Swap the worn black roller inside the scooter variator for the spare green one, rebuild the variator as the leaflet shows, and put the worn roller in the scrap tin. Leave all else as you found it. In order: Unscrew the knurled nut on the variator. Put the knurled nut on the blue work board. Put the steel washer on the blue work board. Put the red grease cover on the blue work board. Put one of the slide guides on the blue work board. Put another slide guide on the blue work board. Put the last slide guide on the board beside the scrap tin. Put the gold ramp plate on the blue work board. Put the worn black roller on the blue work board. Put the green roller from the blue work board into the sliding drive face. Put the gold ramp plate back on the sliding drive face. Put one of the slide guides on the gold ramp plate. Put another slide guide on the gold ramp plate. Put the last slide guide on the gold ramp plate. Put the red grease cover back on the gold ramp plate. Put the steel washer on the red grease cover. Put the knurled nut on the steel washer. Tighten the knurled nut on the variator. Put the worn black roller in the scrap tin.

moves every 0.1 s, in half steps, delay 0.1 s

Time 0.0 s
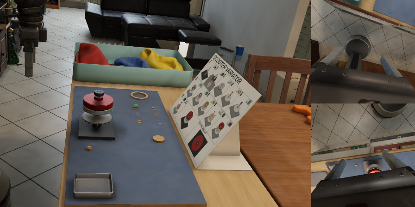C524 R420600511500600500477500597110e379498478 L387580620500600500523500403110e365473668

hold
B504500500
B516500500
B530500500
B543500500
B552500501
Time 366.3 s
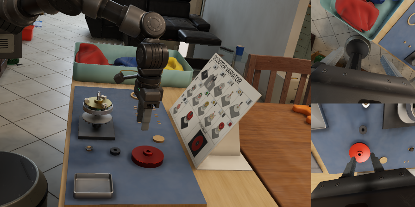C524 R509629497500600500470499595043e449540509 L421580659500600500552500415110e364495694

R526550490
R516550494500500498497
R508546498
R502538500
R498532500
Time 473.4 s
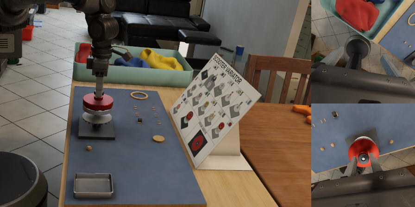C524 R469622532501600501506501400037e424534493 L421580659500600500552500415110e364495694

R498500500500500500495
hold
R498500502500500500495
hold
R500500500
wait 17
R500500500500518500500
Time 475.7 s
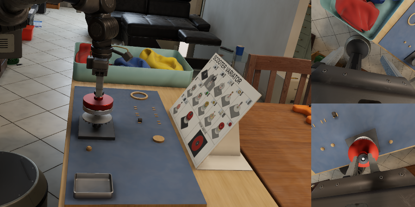C524 R469621532501600501506501400029e424534493 L421580659500600500552500415110e364495694

R500500500500550500500
R500500500500572500500
R500500500500578500500
R500500500502580500500
R500500500502580500500
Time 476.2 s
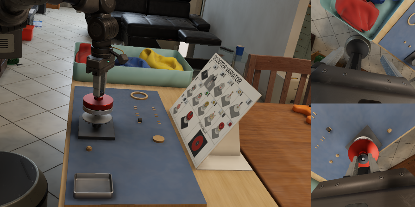C524 R469621532502600501461501408029e424535492 L421580659500600500552500415110e364495694

R500500500502580500500
R500500500502580500500
R500500500502580500500
R500500500500580500500
R500500502500580500500
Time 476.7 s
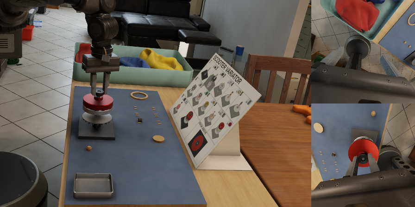C524 R469622531502600500409501459029e424536492 L421580659500600500552500415110e364495694

R500500502500578500500
R498500500502580500500
R498500500502580500500
R498500500500580500500
R500500502500580500500
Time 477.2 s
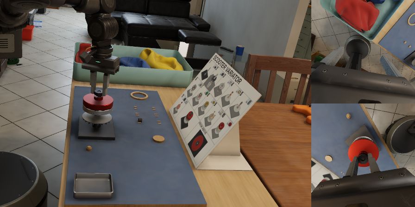C524 R469622531501600499405501532029e425537492 L421580659500600500552500415110e364495694

R500500502500580500500
R500500502500580500500
R498498500500580500500
R498498500500580500500
R500498500502580500500
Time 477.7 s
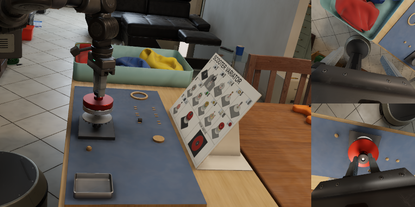C524 R469622532501600499452501588029e426538492 L421580659500600500552500415110e364495694

R500498500502562500500
R500498500500530500500
hold
hold
R500500500500500500518
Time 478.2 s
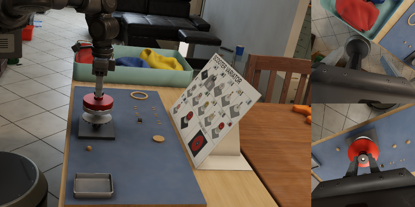C524 R469622532500600499494501600029e426539491 L421580659500600500552500415110e364495694

hold
hold
hold
hold
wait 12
R500498500500486500500
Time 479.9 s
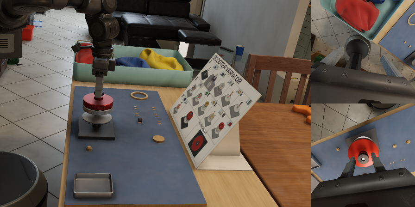C524 R469622532500600499494501600047e426539491 L421580659500600500552500415110e364495694

R500498500500462500500
R500500500500444500500
R500500500500438500500
R500500500500438500500
R500500502500438500500
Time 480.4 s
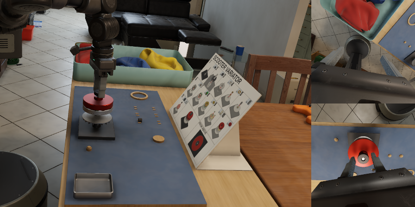C524 R469622531500600499454501589047e426539491 L421580659500600500552500415110e364495694

R500500502500438500500
R500498500500438498500
R498498498500438498500
R498500500498440500500
R500500500498438500500
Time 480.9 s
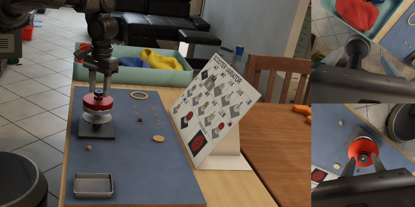C524 R469622531501600500413501548047e425538491 L421580659500600500552500415110e364495694

R502500502500438500500
R502498502500438500500
R500500500500438500500
R500500500500440500500
R500500500500438500500
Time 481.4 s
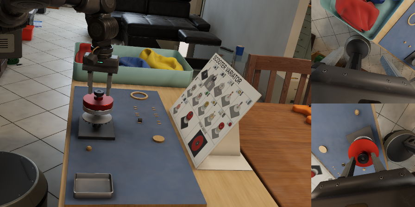C524 R469622532501600500400501492047e425537492 L421580659500600500552500415110e364495694

R500500500500438500500
R500498500500438500500
R498498500500440498500
R498500500500438498500
R500500502500438500500
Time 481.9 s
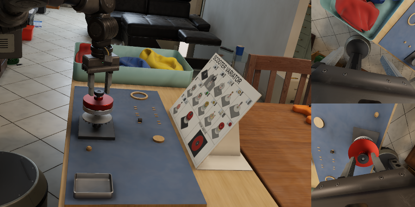C524 R469622532502600501421502439047e424536492 L421580659500600500552500415110e364495694

R500500500500438500500
R500500500500438500500
R498498500498438500500
R498498500498440500500
R500500500500438500500
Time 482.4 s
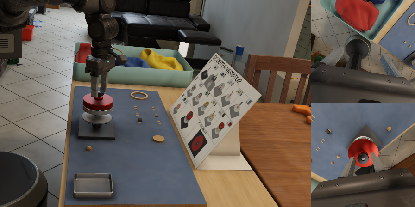C524 R469622532501600501468501405047e424535492 L421580659500600500552500415110e364495694

R500500500500438500500
R500500502500452500500
R500500502500476500500
hold
hold
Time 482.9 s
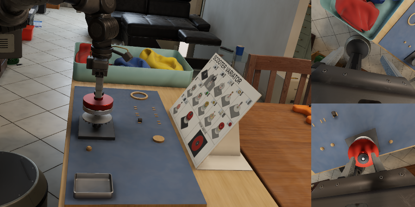C524 R469622532501600501507501400047e424535493 L421580659500600500552500415110e364495694

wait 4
R500498502500500500495
hold
R500500500
R500500500500500500495
R500500500500500500495
R498500500500500500495
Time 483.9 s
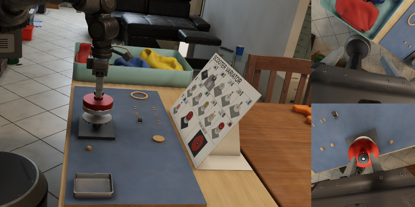C524 R469622532501600501506501400040e424535493 L421580659500600500552500415110e364495694

R498500500500500500495
R500500500500500500495
R500498500500500500495
R500498502500500500495
hold
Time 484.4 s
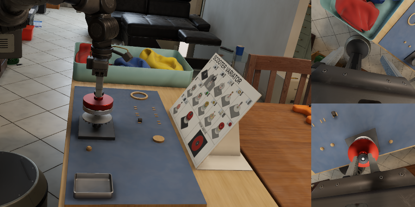C524 R469622532501600501506501400029e424535493 L421580659500600500552500415110e364495694

R500498502500500500495
hold
hold
hold
hold
R500498500
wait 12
R500498500500518500500
R500498500502550500500
R500500500502572500500
R500500500500580500500
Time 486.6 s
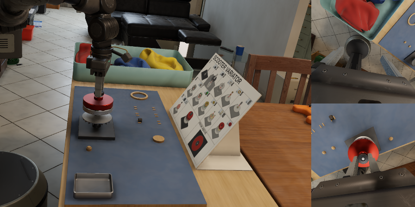C524 R469622532501600501489501401029e424535492 L421580659500600500552500415110e364495694

R500500500500580500500
R500500500500578500500
R500500500500580500500
R500500500500580500500
R500500500500580500500
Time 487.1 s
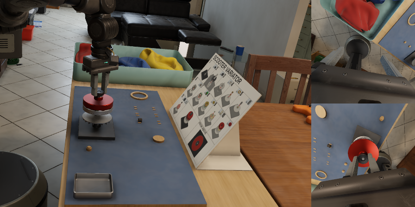C524 R469622532501600500425501434029e425536492 L421580659500600500552500415110e364495694

R500500500500580500500
R500500500500580500500
R500500500500580500500
R500500500500580498500
R500500500500580498500
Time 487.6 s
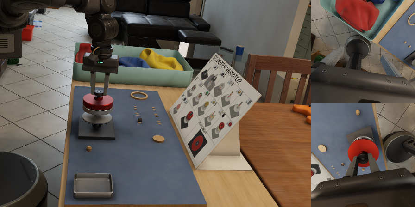C524 R469622532501600499400501503029e425538492 L421580659500600500552500415110e364495694

R500500500500580500500
R500500500500578500500
R500500500500580500500
R500500500500580500500
R500500500500580500500
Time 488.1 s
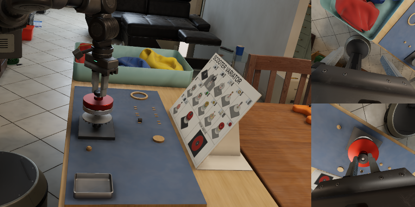C524 R469622532500600499429501570029e426539492 L421580659500600500552500415110e364495694

R500500500500580500500
R500500500500578498500
R500500500500562498500
R500498500500530500500
R500498500500508500500
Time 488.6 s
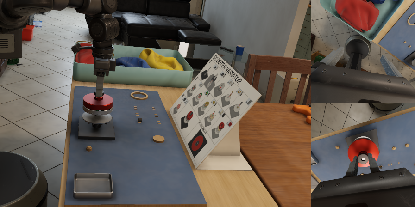C524 R469622532500600499490501600029e427540491 L421580659500600500552500415110e364495694

hold
hold
R500500500500500500518
hold
hold
hold
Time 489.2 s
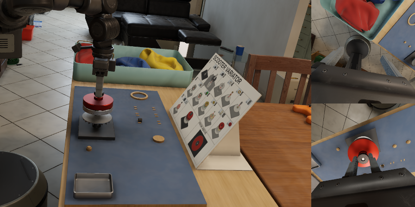C524 R469622532500600499494501600039e427540491 L421580659500600500552500415110e364495694

hold
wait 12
R500498500500486500500
R500498500500462500500
R498500500500444500500
R498500500500438500500
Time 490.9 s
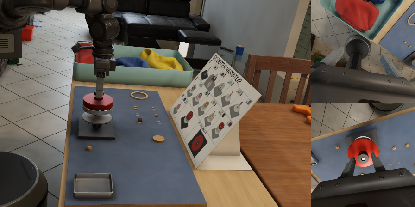C524 R469622532500600499481501598047e427540491 L421580659500600500552500415110e364495694

R500500500500438500500
R500500500500438500500
R500500500500438500500
R500498500500438498500
R500500502498438498500
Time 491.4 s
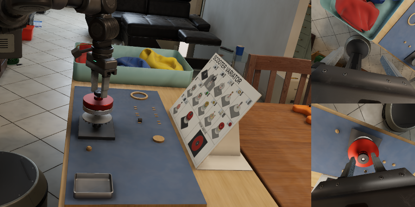C524 R469622531500600499430501571047e426539491 L421580659500600500552500415110e364495694

R500500502498440500500
R500500500500440500500
R500498500500438500500
R500498498500438500500
R500500500500438500500
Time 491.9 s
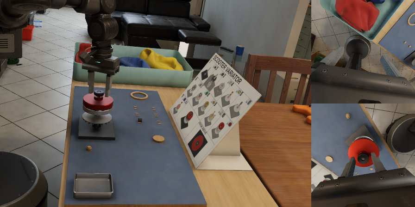C524 R469622532502600499402502521047e425538491 L421580659500600500552500415110e364495694

R500500500500440500500
R500500500500438500500
R500500502500438500500
R500500502500440500500
R500498500498438500500
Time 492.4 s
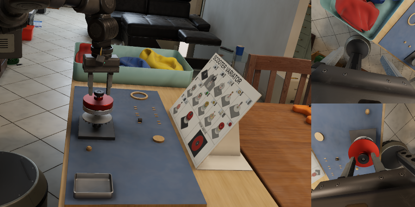C524 R470622532502600500407502464047e425538491 L421580659500600500552500415110e364495694

R498498500498438498500
R498500500500438498500
R500500500500440500500
R500500500500440500500
R500500502500438500500
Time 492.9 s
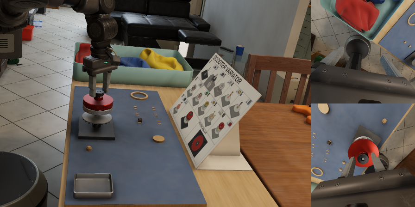C524 R469622532502600501442502419047e424537492 L421580659500600500552500415110e364495694

R500498502500438500500
R500498500500438500500
R500500500500438500500
R498500500500452500500
R498500500500476500500
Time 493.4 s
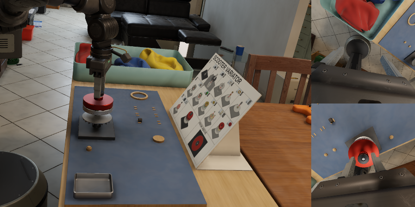C524 R470622532501600502496502400047e424536492 L421580659500600500552500415110e364495694

hold
hold
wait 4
R500500500500500500495
hold
hold
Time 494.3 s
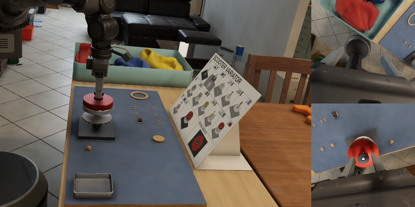C524 R469622532501600502506502400047e424536492 L421580659500600500552500415110e364495694

R500498500500500500495
hold
R500500500500500500495
hold
R500500500500500500495
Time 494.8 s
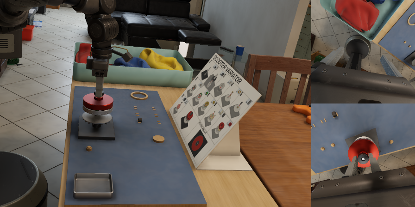C524 R469622532501600502506502400033e424536492 L421580659500600500552500415110e364495694

hold
R498498500500500500495
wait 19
R500498500500518500500
R500500500500548500500
R500500500500570500500
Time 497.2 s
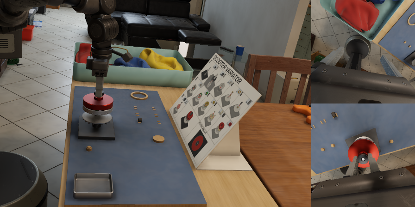C524 R469622532501600502501502400029e424536492 L421580659500600500552500415110e364495694

R498500500500576500500
R498500500500578500500
R498500500500578500500
R500498500500562500500
R500498502500530500500
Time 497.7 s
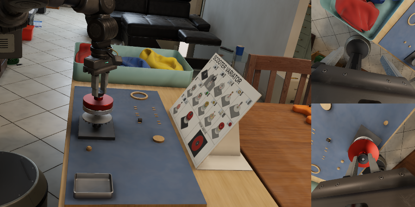C524 R469622532502600501437502422029e424537491 L421580659500600500552500415110e364495694

hold
hold
hold
R500498500500500500518
hold
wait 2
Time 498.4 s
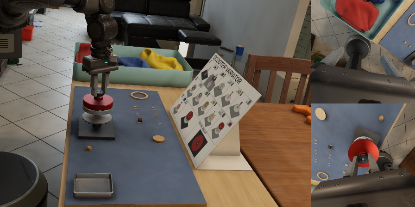C524 R469622532502600500428502431035e424537491 L421580659500600500552500415110e364495694

hold
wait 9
R498500502500500502495
R496502502500500504500e504486510
hold
hold
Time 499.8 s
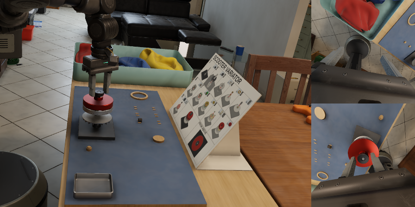C524 R469622532501600500428501431042e425536492 L421580659500600500552500415110e364495694

hold
hold
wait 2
R500498500500500500494
hold
R500500500500500500494
